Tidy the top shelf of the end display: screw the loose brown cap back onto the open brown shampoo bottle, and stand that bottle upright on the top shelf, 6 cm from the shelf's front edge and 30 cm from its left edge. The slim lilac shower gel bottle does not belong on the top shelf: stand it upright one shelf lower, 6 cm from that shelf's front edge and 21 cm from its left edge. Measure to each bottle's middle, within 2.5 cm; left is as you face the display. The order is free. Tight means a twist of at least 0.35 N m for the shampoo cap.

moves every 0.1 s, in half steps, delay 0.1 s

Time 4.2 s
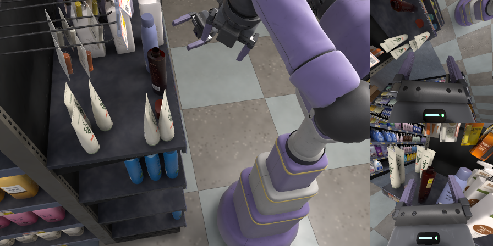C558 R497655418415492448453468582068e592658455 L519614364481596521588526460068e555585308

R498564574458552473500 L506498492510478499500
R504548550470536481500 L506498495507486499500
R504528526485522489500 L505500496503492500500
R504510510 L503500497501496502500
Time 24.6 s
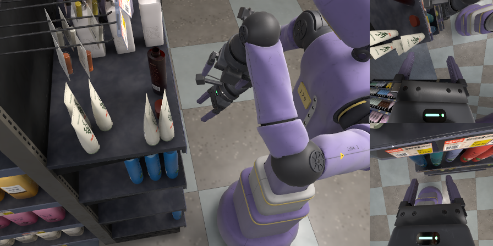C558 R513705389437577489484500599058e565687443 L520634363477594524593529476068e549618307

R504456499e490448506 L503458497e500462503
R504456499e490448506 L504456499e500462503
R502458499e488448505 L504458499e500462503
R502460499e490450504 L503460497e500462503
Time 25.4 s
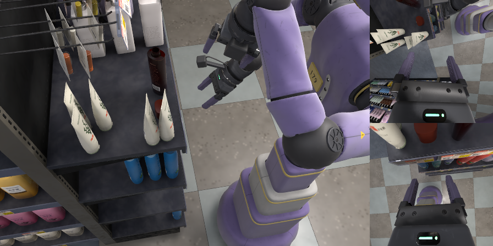C558 R513688389436576489484500599058e561664446 L520616363477594524593529476068e549602307

R503486500e493466504 L504486499e497486500
Re493484504
L503498497
hold
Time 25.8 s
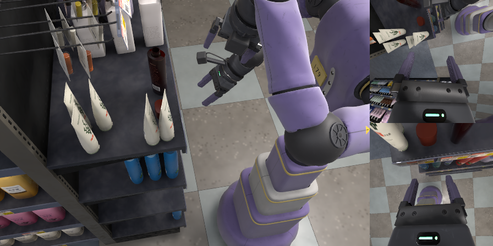C558 R513686390437577489484500599058e561659447 L520615363477594524593529476068e549600307

hold
hold
R493498495
R478500493
R457502490
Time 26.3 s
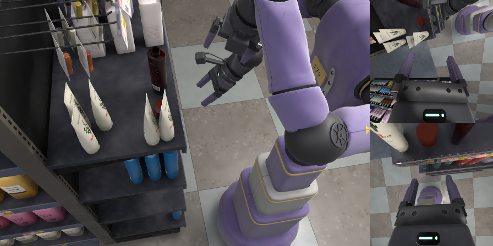C558 R510686389437577489484500599058e559659446 L520615363477594524593529476068e549600307

R440504489
R433504490
R438504490
R454502490
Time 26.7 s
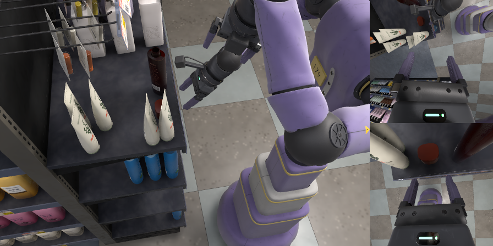C558 R497688387437577490484500599058e555659442 L520615363477594524593529476068e549600307

R469498492
R488496495
hold
hold
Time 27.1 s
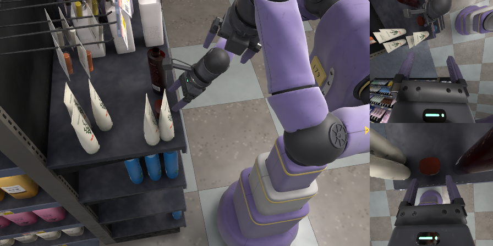C558 R491688386437577489484500599058e551659438 L520615363477594524593529476068e549600307

hold
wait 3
R503500497
hold
hold
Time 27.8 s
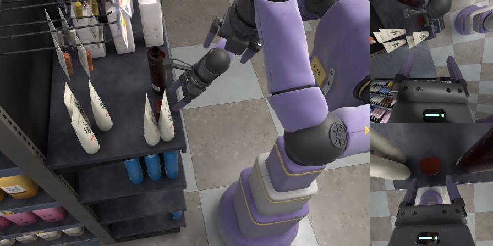C558 R491688386437577489484500599058e551659438 L520615363477594524593529476068e549600307

hold
R497502497
R489506494
R479514494
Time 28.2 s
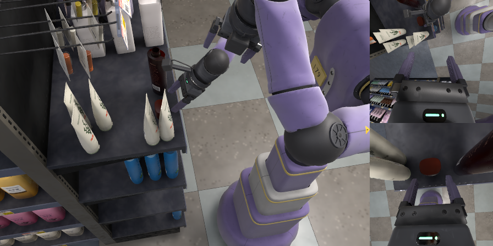C558 R490689385437577489484500599058e551659437 L520615363477594524593529476068e549600307

R470522497
R468524494
R469526492
R475524493
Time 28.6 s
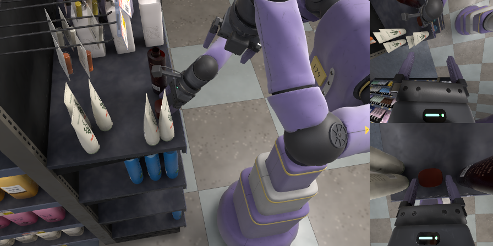C558 R482695384437577489484500599058e548660433 L520615363477594524593529476068e549600307

R482520494
R492512497
R497504497
hold
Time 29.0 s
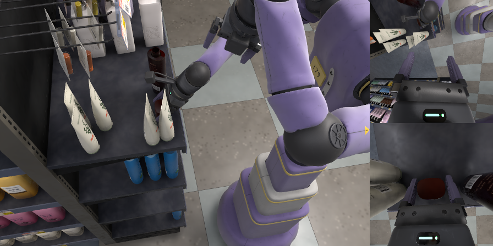C558 R479698383437577489484500599058e547660430 L520615363477594524593529476068e549599307

hold
R503498500500500500468
hold
hold
hold
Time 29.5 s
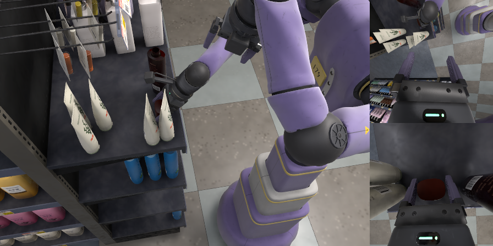C558 R479698383437577489484500599049e547660430 L520615363477594524593529476068e549600307

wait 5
R504496499
R507488499
R510480499
R521472500
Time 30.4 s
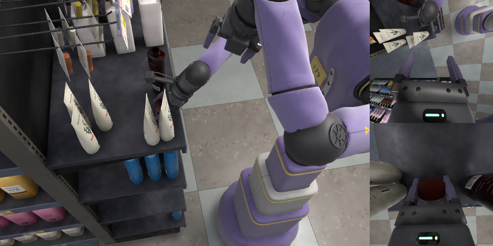C558 R479697384437577489484500599049e547660431 L520615363477594524593529476068e549600307

R533466501
R544466504
R548470506
R538478507e511502512
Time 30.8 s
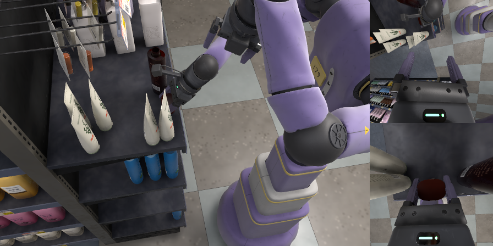C558 R487690384436576489483500599049e550659436 L520615363477594524593529476068e549600307

R525486505
R514492501
hold
hold
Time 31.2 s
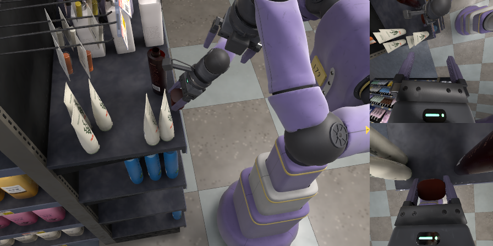C558 R491688385437577489484500599049e551659437 L520615363477594524593529476068e549600307

hold
R507484499
R510468499
R514444498
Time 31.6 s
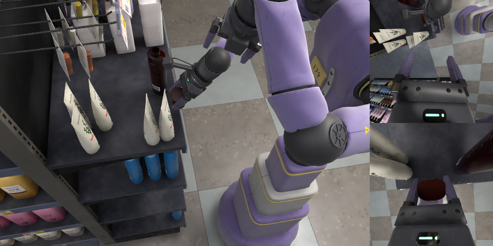C558 R492684385437577489484500599049e550658438 L520615363477594524593529476068e549600307

R518420500
R521410503
R519410507
R506416522
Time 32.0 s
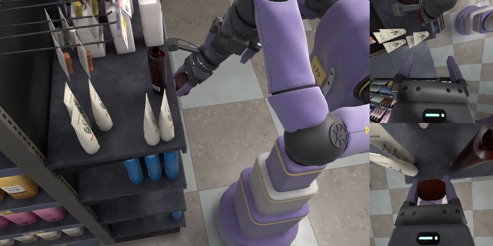C558 R495669386437576489483500599049e547654439 L520615363477594524593529476068e549600307

R490424538
R479432558e497466527
R470440572e505468533
R471452567501500502500
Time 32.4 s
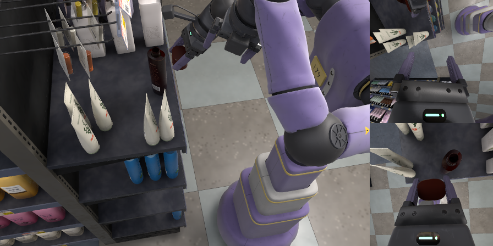C558 R491651398437577489483500599049e545644445 L520615363477594524593529476068e549600307

R478466551
R487486527
R495504510
R498514501
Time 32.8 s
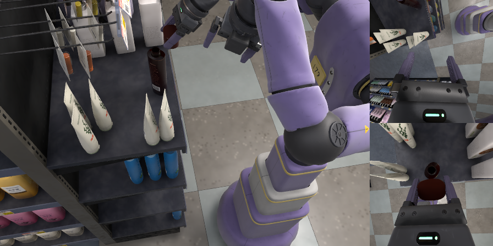C558 R487648406437577489483500599049e546641449 L520615363477594524593529476068e549600307

R500514500
R503510500
R504506499
R503502497
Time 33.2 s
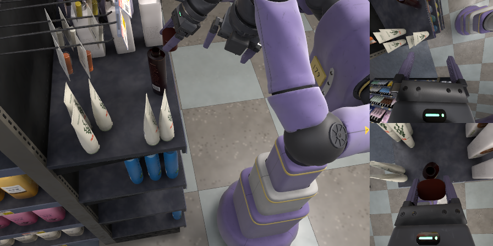C558 R487651406436576489483500599049e547642449 L520615363477594524593529476068e549600307

hold
hold
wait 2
R499498498
R492500497
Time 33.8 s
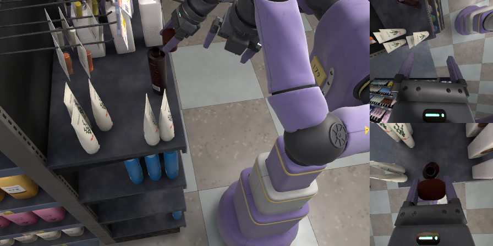C558 R486651406436577489483500599049e547642449 L520615363477594524593529476068e549600307

R482500492
R472498490
R474500488
R480502489
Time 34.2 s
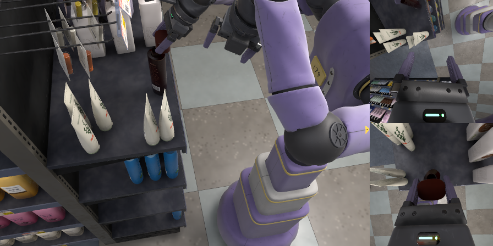C558 R481651405437577490483500599049e545642446 L520615363477594524593529476068e549600307

R485500492
R490500495
R497500497
R502500499
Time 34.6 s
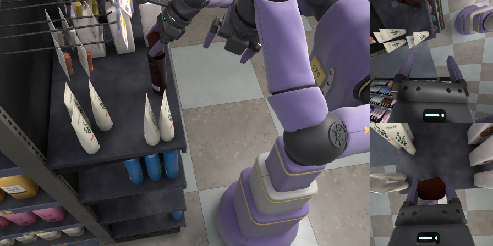C558 R477652404437577490483500599049e543642444 L520615363477594524593529476068e549600307

hold
R504502499
R503506497
R503510497
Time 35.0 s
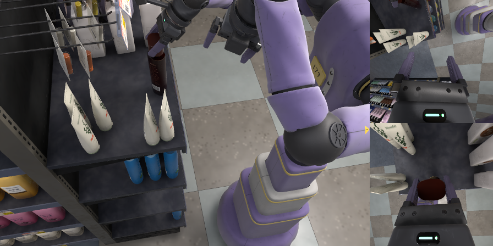C558 R477653404436576489483500599049e543643444 L520615363477594524593529476068e549600307

hold
hold
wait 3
R506498498
hold
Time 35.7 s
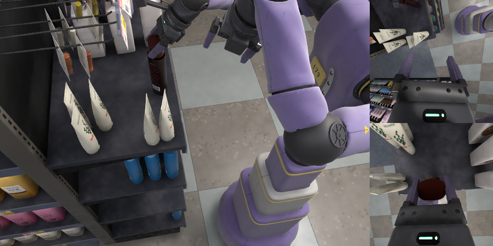C558 R477654404436577489483500599049e543643444 L520615363477594524593529476068e549600307

hold
hold
R503502497
R503508497
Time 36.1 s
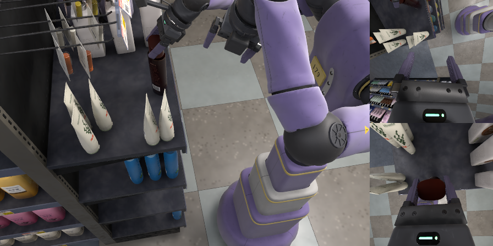C558 R477654404436577489483500599049e543643444 L520615363477594524593529476068e549600307

R503508497
R504506499500500500519
R504504499
hold
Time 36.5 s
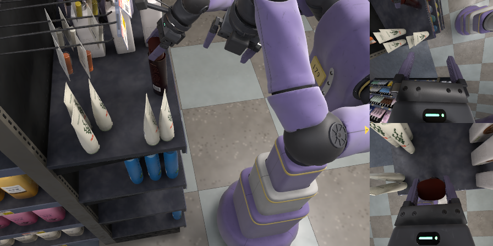C558 R477656404436577489483500599062e544644444 L520615363477594524593529476068e549600307

hold
hold
R513498499
R525496502
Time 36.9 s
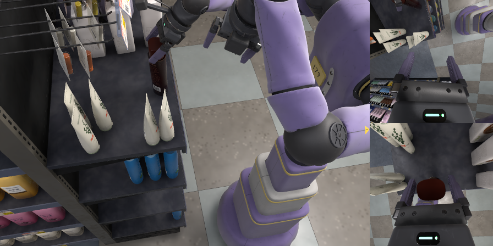C558 R477656404437577489483500599068e544644444 L520615363477594524593529476068e549600307

R546494505
R565494507
R574504509500500503500e539508532
R570516511499500508500e548508537
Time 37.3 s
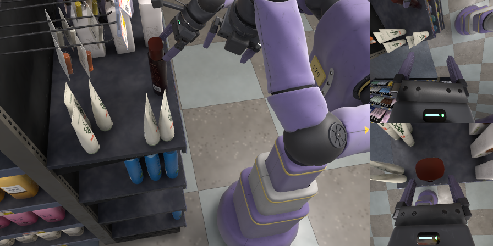C558 R490656406435576489483500599068e551644451 L520615363477594524593529476068e549600307

R552528508497500521500
R531536505493502535500
R515536502491500545500
R510534499491498550500
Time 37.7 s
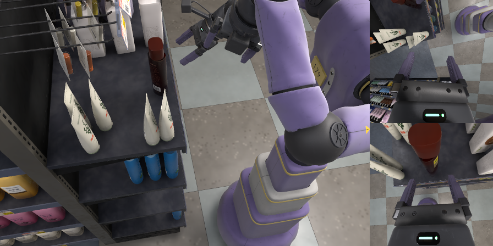C558 R497663407419557487484500599068e566645460 L520615363477594524593529476068e549600307

R513534497491498553500
R514532498489500555500e578562483
R514530501491500553500
R513532502492500549500
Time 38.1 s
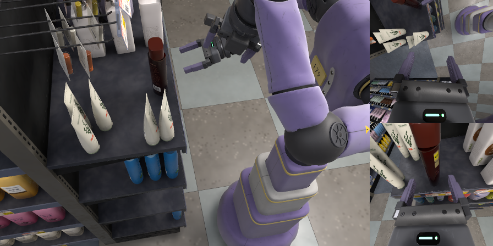C558 R499671407403520483483501599068e582657457 L520615363477594524593529476068e549600307

R511538501496500538500
R507544499498500523500
R503536497
R503522497
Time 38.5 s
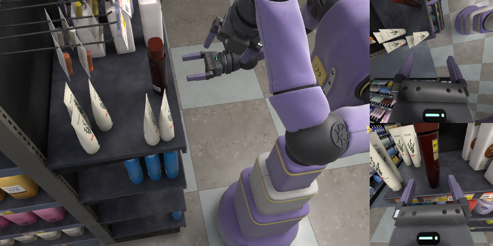C558 R500679407402501483483501598068e594668445 L520615363477594524593529476068e549600307

R503510500
R503502500
hold
hold
R489498496
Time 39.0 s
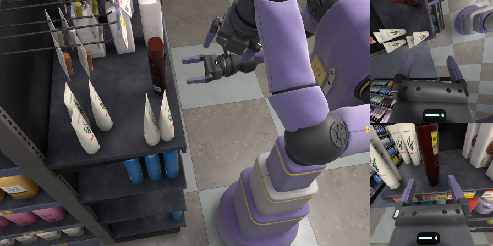C558 R500681407401501483483501599068e594669444 L520615363477594524593529476068e549600307

R472500492500500503500
R454502487
R440502483
R436502484
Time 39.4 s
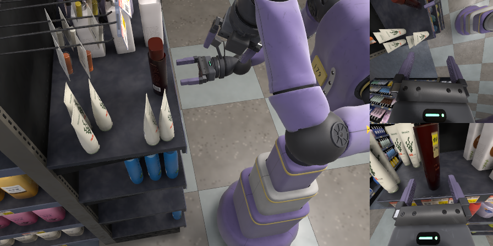C558 R492682406401500483483500599068e586672440 L520615363477594524593529476068e549600307

R439500487
R448498489
R459498493
R475500495
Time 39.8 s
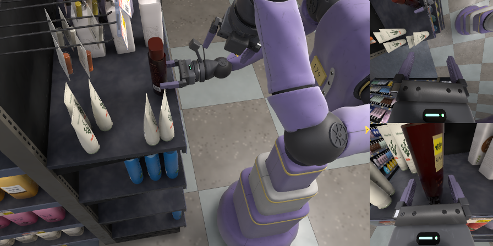C558 R480682403401499483483500599068e577673436 L520615363477594524593529476068e549600307

R489498499
R497498500
R502498499
hold
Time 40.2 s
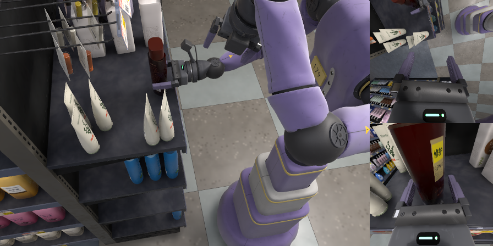C558 R476682403401500483483501599068e573673434 L520615363477594524593529476068e549600307

R503498497502500499460
R503498497500500500460
R504498499500500500460
R504498499500500500471
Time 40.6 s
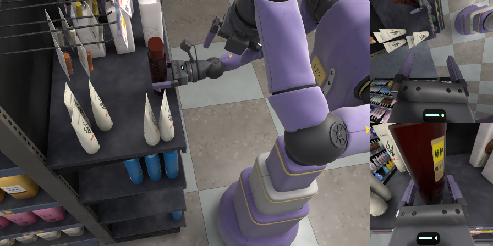C558 R476682403401500483483500599048e573673434 L520615363477594524593529476068e549600307

hold
hold
hold
hold
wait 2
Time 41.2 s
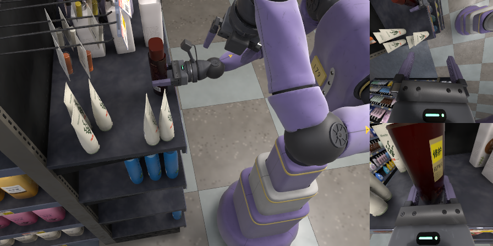C558 R476682403401500483483501599045e573673434 L520615363477594524593529476068e549600307

R503496497
R503494497
R509490498
R517484501
R535482504
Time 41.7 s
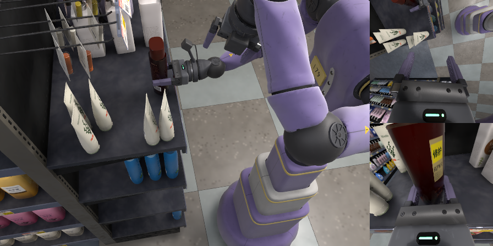C558 R477680403401500483483500599045e574672436 L520615363477594524593529476068e549600307

R552484505
R566488509
R574492512
R574494512
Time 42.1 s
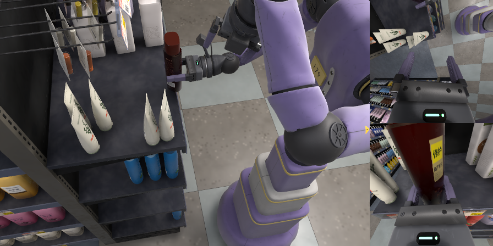C558 R491678406402501483483500598045e585670443 L520615363477594524593529476068e549600307

R567496510
R549498508
R530500503
R514498501
